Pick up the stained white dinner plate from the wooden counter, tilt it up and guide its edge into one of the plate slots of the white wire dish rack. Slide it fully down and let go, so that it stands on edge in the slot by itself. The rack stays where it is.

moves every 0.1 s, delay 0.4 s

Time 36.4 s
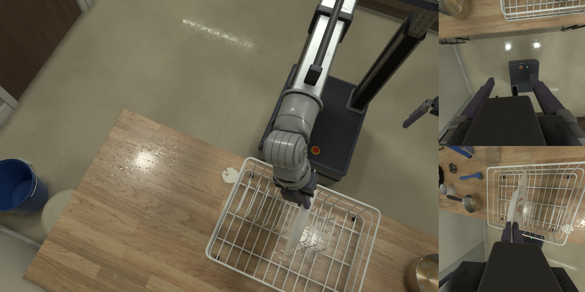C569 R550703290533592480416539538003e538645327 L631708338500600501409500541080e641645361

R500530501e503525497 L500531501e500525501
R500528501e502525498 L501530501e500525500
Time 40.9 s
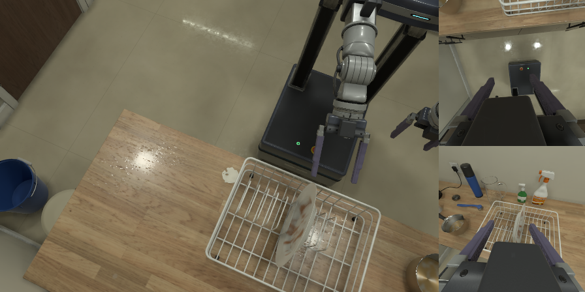C569 R567700305488559420403508521080e579663380 L631726339500600501409500541080e641663361

hold
R500499500
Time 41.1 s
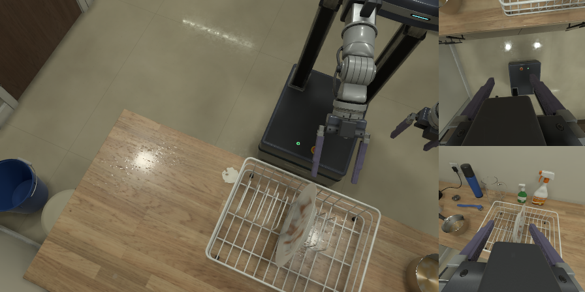C569 R567700305488559420403508521080e579663379 L631726339500600501409500541080e641663361

hold
hold
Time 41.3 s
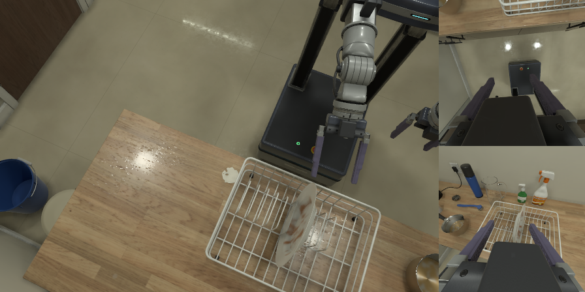C569 R567700305488559420403508521080e579663379 L631726339500600501409500541080e641663361

hold
hold
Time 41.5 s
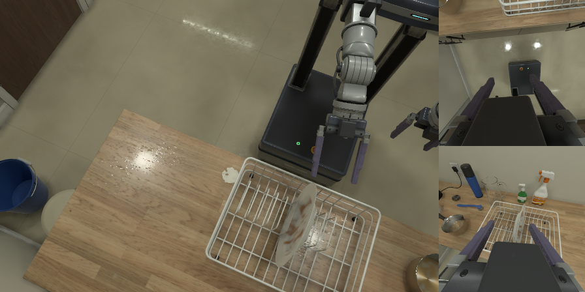C569 R567700305488559420403509521080e579663379 L631726339500600501409500541080e641663361

hold
hold
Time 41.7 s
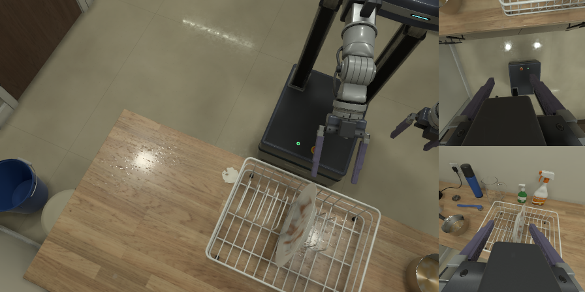C569 R567700305488559420403509521080e579663379 L631726339500600501409500541080e641663361

done
